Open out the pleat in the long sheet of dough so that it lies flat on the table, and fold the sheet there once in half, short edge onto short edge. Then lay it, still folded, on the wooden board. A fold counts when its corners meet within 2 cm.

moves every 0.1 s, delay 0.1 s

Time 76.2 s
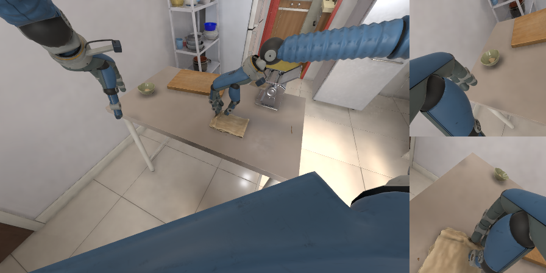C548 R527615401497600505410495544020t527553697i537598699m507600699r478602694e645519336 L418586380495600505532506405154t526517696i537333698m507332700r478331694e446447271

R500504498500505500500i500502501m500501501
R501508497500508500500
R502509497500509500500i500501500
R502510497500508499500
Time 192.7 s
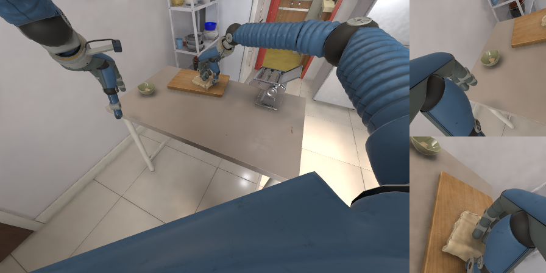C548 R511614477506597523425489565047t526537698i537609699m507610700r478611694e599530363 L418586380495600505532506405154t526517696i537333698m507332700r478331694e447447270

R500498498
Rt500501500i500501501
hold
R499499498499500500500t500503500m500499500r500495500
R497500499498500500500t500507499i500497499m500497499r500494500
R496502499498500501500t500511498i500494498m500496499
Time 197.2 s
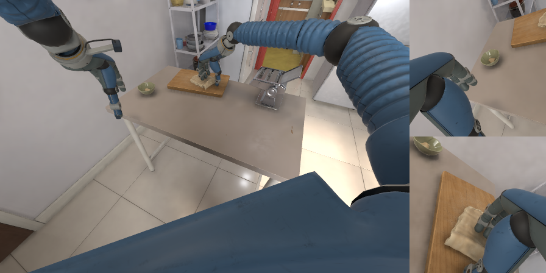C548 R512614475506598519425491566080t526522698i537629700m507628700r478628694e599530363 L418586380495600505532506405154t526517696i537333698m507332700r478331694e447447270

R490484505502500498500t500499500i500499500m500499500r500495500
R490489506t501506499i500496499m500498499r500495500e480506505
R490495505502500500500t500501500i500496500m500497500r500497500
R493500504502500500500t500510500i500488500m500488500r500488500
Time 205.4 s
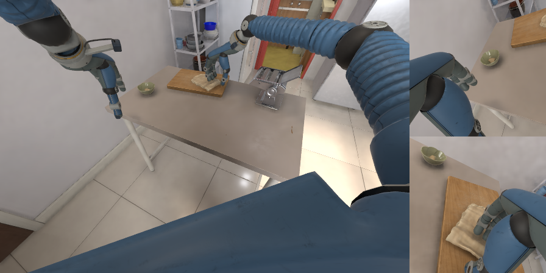C548 R520610466496600502425496565066t526529698i537621700m507620699r478622694e606531361 L418586379495600505532506405154t526517696i537333698m507332700r478331694e447446270

R486494490
hold
R497498497
hold
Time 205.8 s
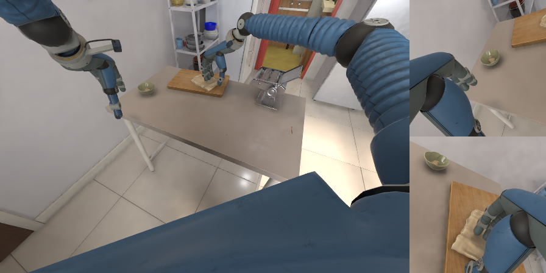C548 R517608464497600502425496566066t526529698i537620700m507621699r478622694e606531361 L418586380495600505532506405154t526517696i537333698m507332700r478331694e447446270

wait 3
R499497498
hold
hold
Rt507503501i500507500m500501500
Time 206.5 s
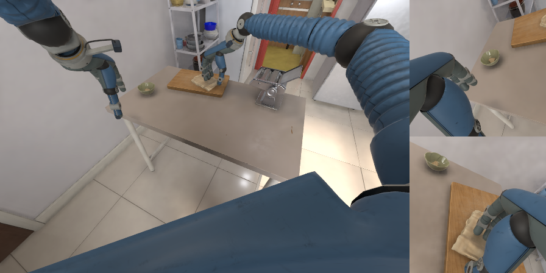C548 R516608464496600502425496565066t526529698i537620700m507621699r478622694e606531361 L418586380495600505532506405154t526517696i537333698m507332700r478331694e447447270

R499498499t547526497i502535498m500521504r500507501
Rt579560478i505567485m500560502r499528501
Rt576590450i508587464m500594484r495577486
Rt531601431i507566463m501587469r494584474
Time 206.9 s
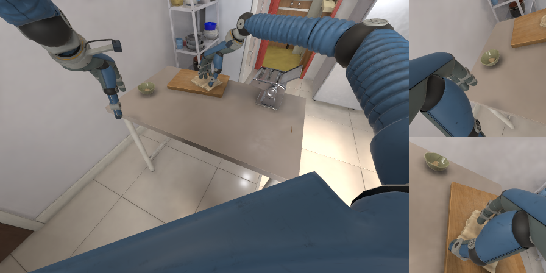C548 R516608464496600502425496566075t592567688i540672693m507663705r477641696e606531361 L418586380495600505532506405154t526517696i537333698m507332700r478331694e447447270

Rt489581440i505537472m501560464r494565469
Rt477545467i502514486r497527481
Rt485514492i499500501m500508492r499509493
Rt496488511i489465529m499469521r500487510
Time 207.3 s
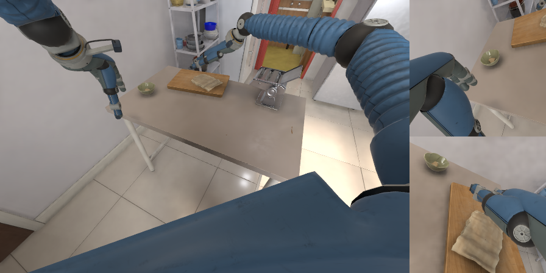C548 R516608464496600502425495566045t599662619i547725657m507741667r470721665e606531361 L418586380495600505532506405154t526517696i537333698m507332700r478331694e447447270

Rt490465521i484413547m499385529r503429527
Rt474444519i489372535m502342477r508363496
Rt453431501i496390510m504374431r510366437
Rt457444489i501437495m504445429r508422416
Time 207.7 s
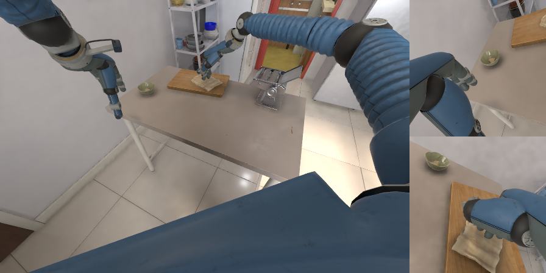C548 R516608464497600502424497565000t578620641i531618706m508595675r476609681e605531361 L418586380495600505532506405154t526517696i537333698m507332700r478331694e447447270

Rt469463489
R499498498t484485494i501495499m501498490r501499483
Rt494497496m500500496r500500496
R498498500501501501500t498499498r500500499
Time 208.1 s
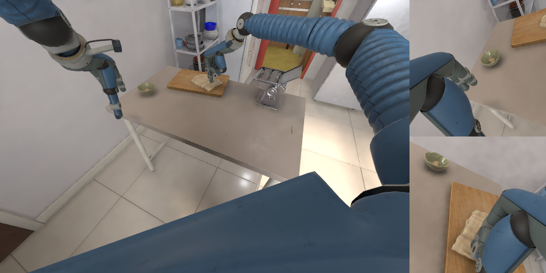C548 R516608464496600502424496565000t539572631i532580699m511570621r482564608e606531361 L418586380495600505532506405154t526517696i537333698m507332700r478331694e447447270

R495498503502502502500t498499498i500497499
R491498507504504503500
R488498510505505505500t499500499
R485497512507507506500
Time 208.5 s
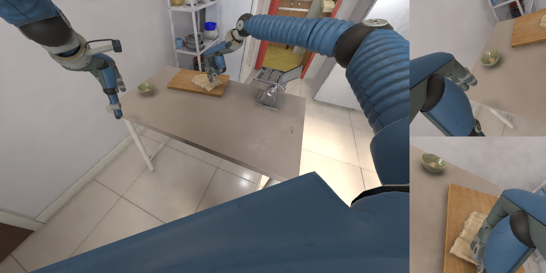C548 R514608466494600504426493567000t537570629i532578699m510570619r481564607e606531361 L418586380495600505532506405154t526517696i537333698m507332700r478331694e447447270

R484496515508507507500
R483497517509508507500
R482498519510509507500
R481499519511509507500e492507503
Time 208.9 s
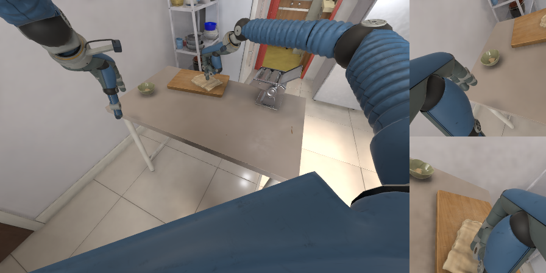C548 R508608473487598514434481573000t537570629i532577699m510570619r481564607e606531361 L418586380495600505532506405154t526517696i537333698m507332700r478331694e447447270

R481499519512509507500e490506504
R481499519512510507500e489506504
R481501518513510507500
R481502518513510507500
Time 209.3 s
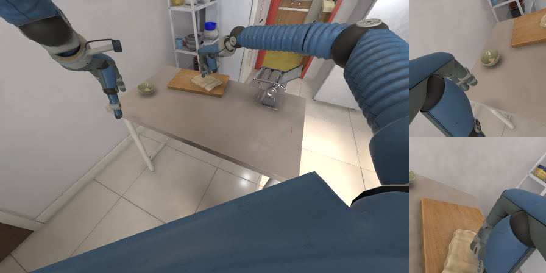C548 R503609479483595525442470576000t537570629i532577699m510570619r481564607e604531361 L418586379495600505532506405154t526517696i537333698m507332700r478331694e447447270

R481504517512509506500
R481507516510507505500
R482508515507505503500
R484507515505503502500
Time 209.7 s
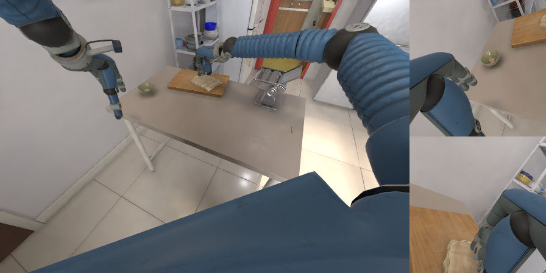C548 R497611486480591537452458577000t537570629i532577699m510570619r481564607e601533363 L418586380495600505532506405154t526517696i537333698m507332700r478331694e447447270

R486506513
R489504510
hold
hold
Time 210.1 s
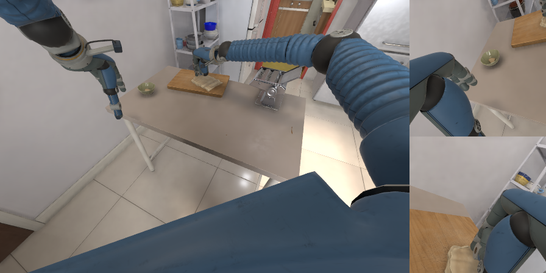C548 R492614491480589540454455577000t537570629i532577699m510570619r481564607e594537364 L418586380495600505532506405154t526517696i537333698m507332700r478331694e447447270

R500498500
hold
hold
hold
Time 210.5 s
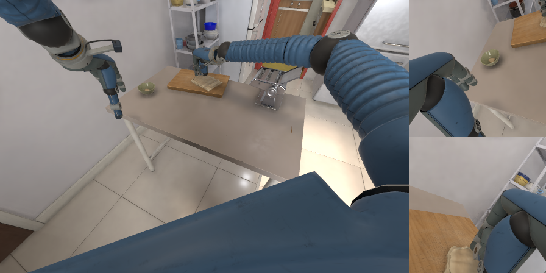C548 R493614491480589541454455576000t537570629i532577699m510570619r481564607e594538364 L418586380495600505532506405154t526517696i537333698m507332700r478331694e447447270

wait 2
R500499497
hold
R500500497
hold
R499499497
hold
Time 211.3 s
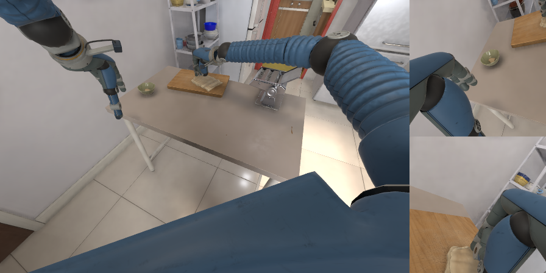C548 R493614491480589541454455576000t537570629i532577699m510570619r481564607e594538364 L418586380495600505532506405154t526517696i537333698m507332700r478331694e447447270

hold
R499499499
R498501501
R497503502
R495504502
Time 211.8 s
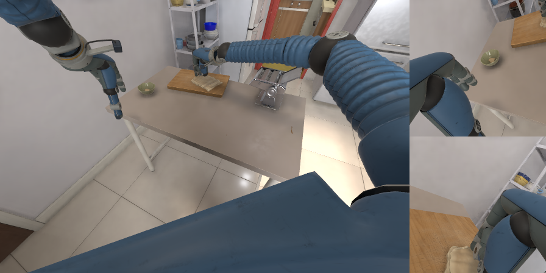C548 R492614492480589541454455576000t537570629i532577699m510570619r481564607e593538365 L418586380495600505532506405154t526517696i537333698m507332700r478331694e447447270

R496504501
R497504501
R499504500
R499504499
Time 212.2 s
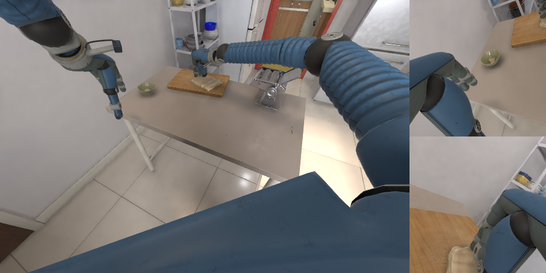C548 R491616493480589540454455576000t537570629i532577699m510570619r481564607e591539365 L418586379495600505532506405154t526517696i537333698m507332700r478331694e447447270

hold
hold
R499501498
R499501499
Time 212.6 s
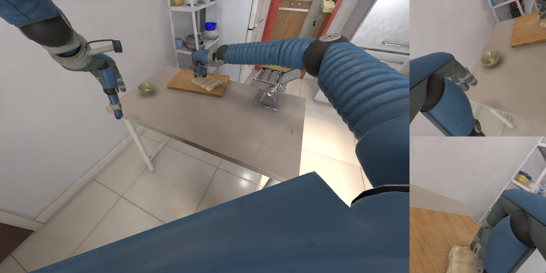C548 R491617494480589541454455576000t537570629i532577698m510570619r481564607e590540365 L418586380495600505532506405154t526517696i537333698m507332700r478331694e447447270

R500501500
R500500500
R501500500
R501500501
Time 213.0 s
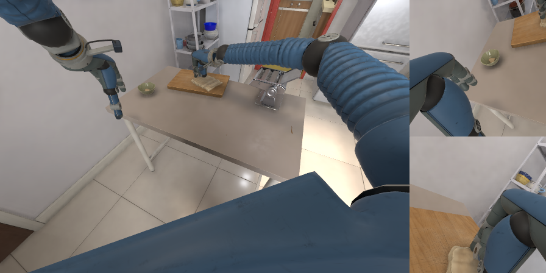C548 R491617494479589541454455576000t537570629i532576698m510570619r481564607e589540365 L418586380495600505532506405154t526517696i537333698m507332700r478331694e447447270

hold
R501501501i500502501
hold
hold
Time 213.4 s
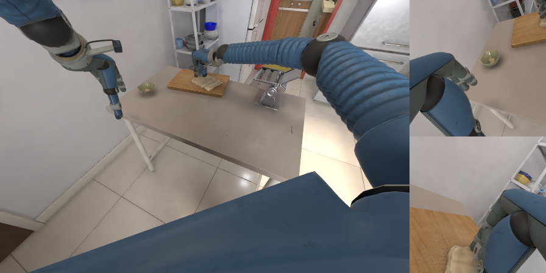C548 R491617495479589541454455576000t537570629i532576698m510570619r481564607e588539366 L418586380495600505532506405154t526517696i537333698m507332700r478331694e447447270

Ri499502501
hold
hold
R499498497
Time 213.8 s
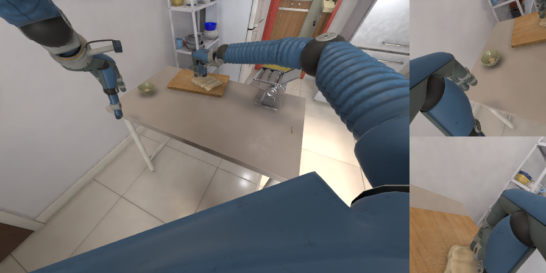C548 R491617496479589541454455576000t537570629i532577698m510570619r481564607e588539366 L418586380495600505532506405154t526517696i537333698m507332700r478331694e447447270

R499495497
R500492497
R500489497
R500487496498501500500
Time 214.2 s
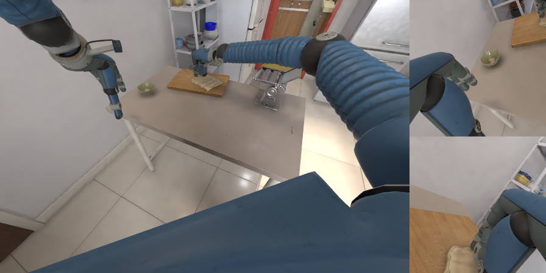C548 R491616496480589541454455576000t537571629i531578699m510570619r481564607e588539366 L418586380495600505532506405154t526517696i537333698m507332700r478331694e447447270

R500487495496502500500i500499500
R500487494493504501500
R500488493491505501500
R500488492490506502500
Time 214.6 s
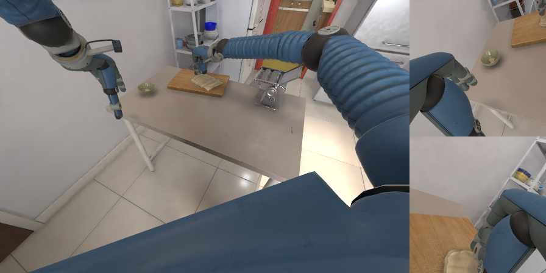C548 R492613495480591537456458580000t537571629i531578699m510570619r481564607e587535366 L418586379495600505532506405154t526517696i537333698m507332700r478331694e447447270

R500488491489507503500
R500489489488508503500
R500492488486509504500
R500493487486510505500
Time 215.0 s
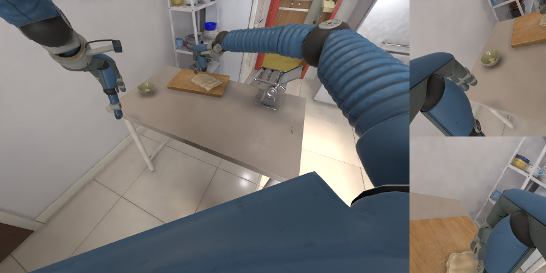C548 R492610492479594527464467587000t537571629i531578699m510570619r481564607e586532366 L418586379495600505532506405154t526517696i537333698m507332700r478331694e447447270

R500494487486510506500
R500494487486511506500
R500495488486511506500
R500496487487510506500
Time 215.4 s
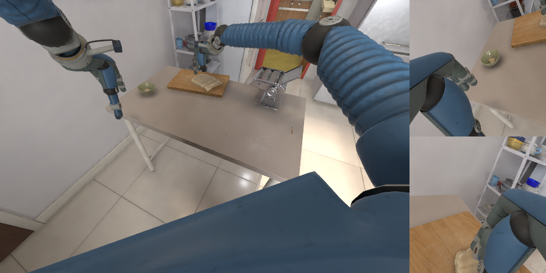C548 R491609487474596513479481596000t537571629i531578699m510570619r481564607e584530366 L418586379495600505532506405154t526517696i537333698m507332700r478331694e447447270

R500497487488510506500
R500497487490509505500
R500497489492508505500
R500497492494505503500
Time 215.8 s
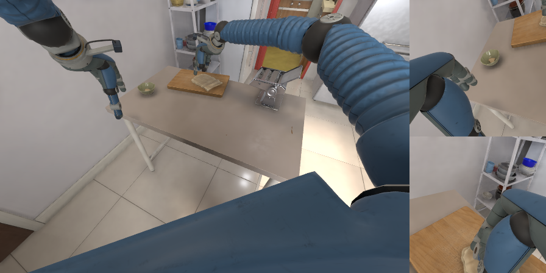C548 R491609483469595505489491599000t537571629i531578699m510570619r481564607e584529366 L418586379495600505532506405154t526517696i537333698m507332700r478331694e447447270

hold
hold
hold
hold
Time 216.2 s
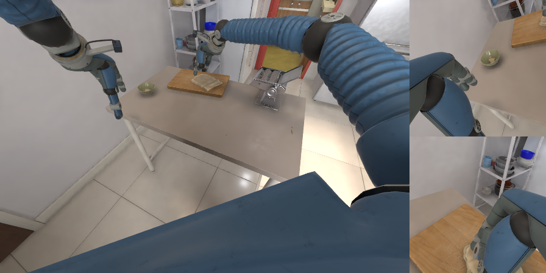C548 R491609482467594502492495600000t537571629i531578699m510570619r481564607e584529365 L418586380495600505532506405154t526517696i537333698m507332700r478331694e447447270

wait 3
R500497498
hold
hold
Rt500501503i500504501
Rt498498527i497526506
Rt494471559i495549506
Rt491427564i496575499
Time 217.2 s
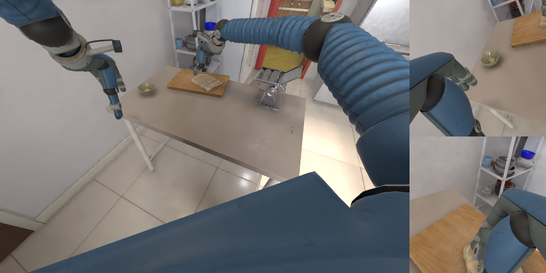C548 R491608482467595502492495600000t537571636i531585701m510570619r481564607e584529366 L418586379495600505532506405154t526517696i537333698m507332700r478331694e447447270

Rt492421539
Rt496444509i500539492
Rt499475497i500515496
Rt499490498
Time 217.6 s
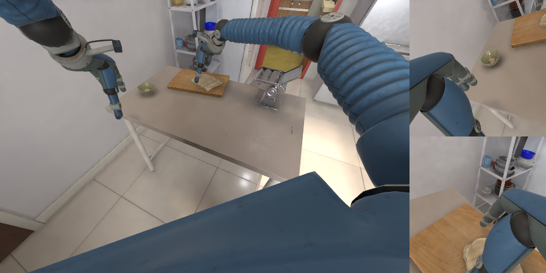C548 R491608482467595502492495600100t527490698i527661700m510570619r481564607e584529365 L418586379495600505532506405154t526517696i537333698m507332700r478331694e447447270

hold
hold
hold
hold
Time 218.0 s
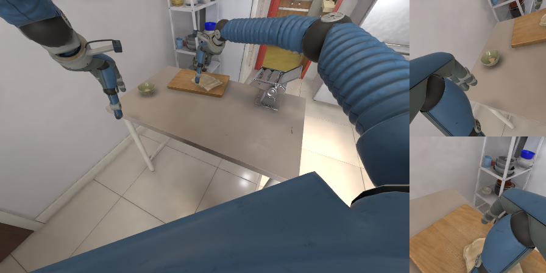C548 R491608482467595502492495600110t526482696i527667697m510570619r481564607e584529365 L418586379495600505532506405154t526517696i537333698m507332700r478331694e447447270

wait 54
R500499498t500507502i500489502
R500501498t500513502i500485502
R500503499501501500500t500514501i500483501
R499504499i500487500
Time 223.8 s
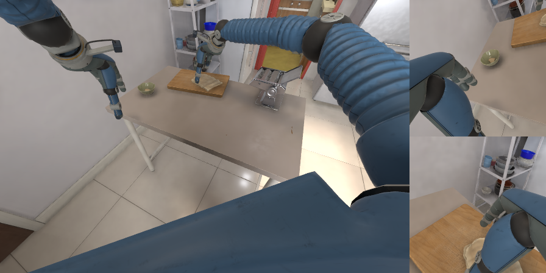C548 R491609482468595502492495600095t526491698i527654700m510570619r481564607e584529366 L418586379495600505532506405154t526517696i537333698m507332700r478331694e447447270

R499504499501502500500i500487500
R500504498i500487500e492512502
R500505498t500503498i500487500
R501505498500502500500t500511500i500487500
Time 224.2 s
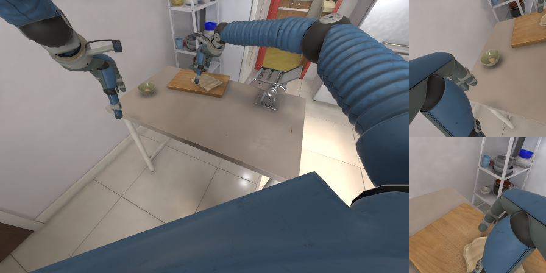C548 R491611482467594503494494600079t526499698i527636699m510570619r481564607e584529366 L418586379495600505532506405154t526517696i537333698m507332700r478331694e447447270

R501505498t500513500i500494500
R500503498t500512500i500495500
R500502498501501500500t500511500i500496500
Rt500512500
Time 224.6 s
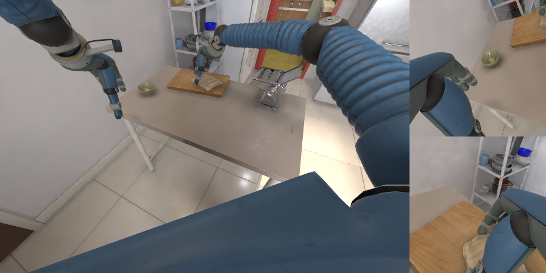C548 R491613482467594503495495600059t526513698i527627700m510570619r481564607e584530366 L418586379495600505532506405154t526517696i537333698m507332700r478331694e447446270

Rt500511500
Rt500504500i500494500m500500499r500500499
Rt500501500i499500500m500500501r501500500
Rt500503500i500496500m501500500r500500499
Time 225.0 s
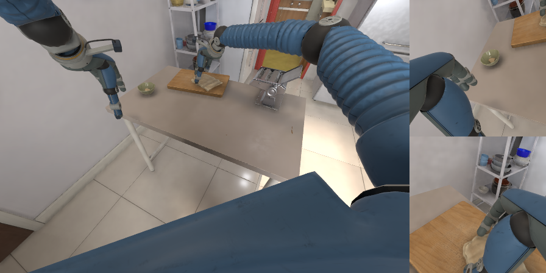C548 R491613483467594504496494600046t526523698i527622700m510570619r481564606e584530366 L418586379495600505532506405154t526517696i537333698m507332700r478331694e447446270

Rt500503500i500502500m500500501r500500501
Rt500502500
R500499499
R500500500499498500500
R499502501
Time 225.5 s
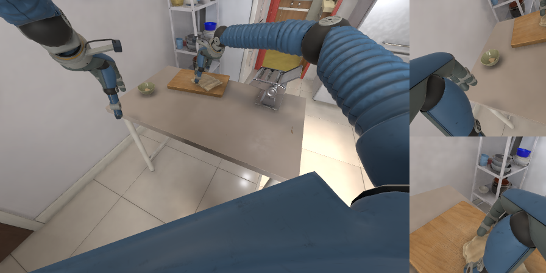C548 R491613483467594504496494600045t526526698i527623700m511570620r482564607e584530366 L418586379495600505532506405154t526517696i537333698m507332700r478331694e447446270

R499504502
R498504501r500500499
R498505500
R498504499
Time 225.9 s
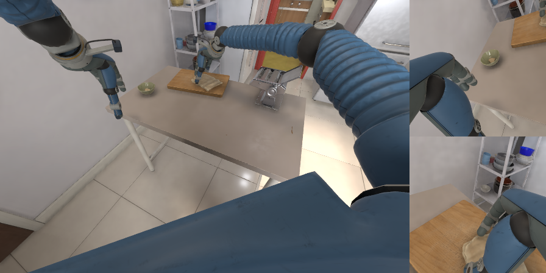C548 R491615484467594502494495600045t526526698i527623700m511570620r482564607e582533366 L418586379495600505532506405154t526517696i537333698m507332700r478331694e447446270

R499503498
R500501498
R500501498
Ri499501500
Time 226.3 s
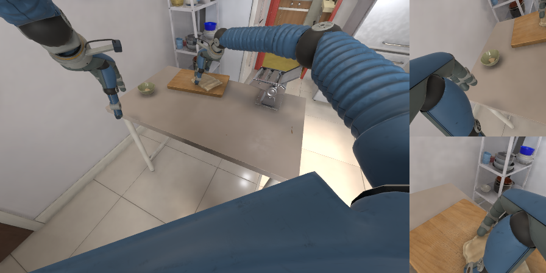C548 R491616484467594503494495600045t526526698i527623700m511570620r482564606e582533366 L418586379495600505532506405154t526517696i537333698m507332700r478331694e447446270

hold
hold
Rt500497500i500504500
Ri500505500
Rt500497500
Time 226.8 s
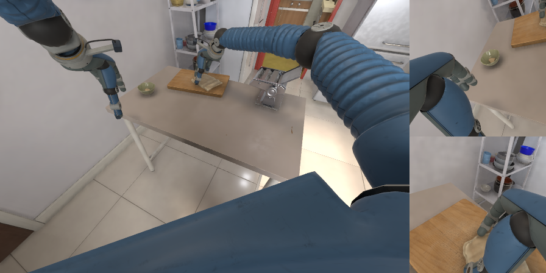C548 R491616484467594502494495600046t527525698i526624700m511570620r482564606e581534366 L418586380495600505532506405154t526517696i537333698m507332700r478331694e447447270

hold
Rt499497500i500499500
hold
Rt499496500
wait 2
R499497497
R499494497
R500490497
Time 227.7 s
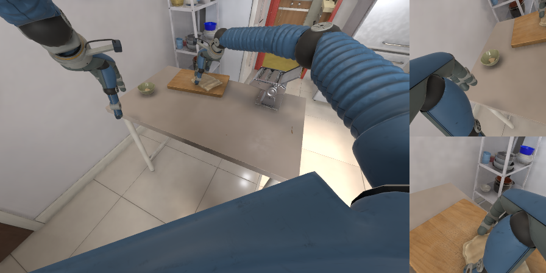C548 R491616484467594502494495600049t527523698i526627700m511570620r482564606e581533366 L418586380495600505532506405154t526517696i537333698m507332700r478331694e447447270

R500488497t500503500i500496500
R501489496t500506500i500495500
R501492494i500495500
Rt500504500i500496500
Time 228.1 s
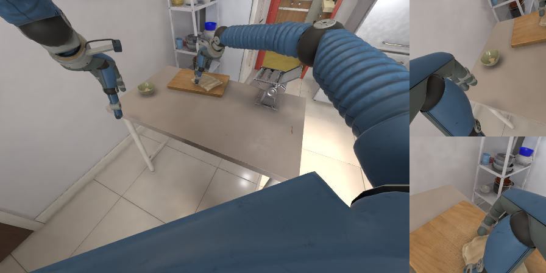C548 R491614484467594503494495600047t526524698i527624700m511570620r482564606e582532366 L418586379495600505532506405154t526517696i537333698m507332700r478331694e447446270

R500497495t501514499i502486499m500500496r500501497
Rt500503500i500497500m500500499r500501500
Rt500499500i499502500m500500501r500500501
hold
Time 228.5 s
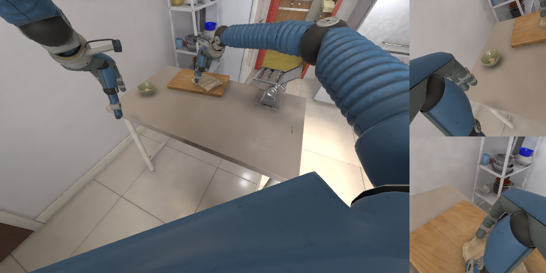C548 R491614483467594503494495600031t527535697i528614699m511570617r482565605e583531366 L418586379495600505532506405154t526517696i537333698m507332700r478331694e447446270

hold
hold
R499498497
hold
hold
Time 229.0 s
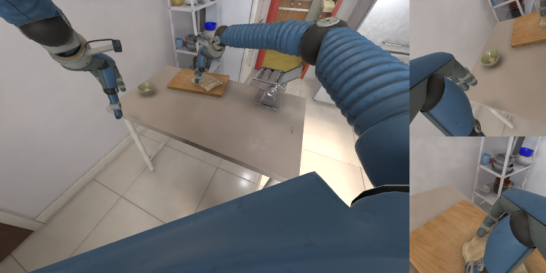C548 R491614483467594503494495600040t526529698i527620700m511570620r482565606e583531366 L418586379495600505532506405154t526517696i537333698m507332700r478331694e447446270

R498499497501500500500
R497500496502500500500
R497502496
R498503497
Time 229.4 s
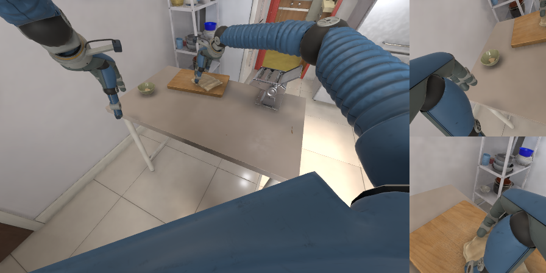C548 R491614483467594504494494600040t526529698i527620700m511570620r482565606e584531366 L418586379495600505532506405154t526517696i537333698m507332700r478331694e447446270

R500504498
R500504498e492514502
R500503498
R500502498
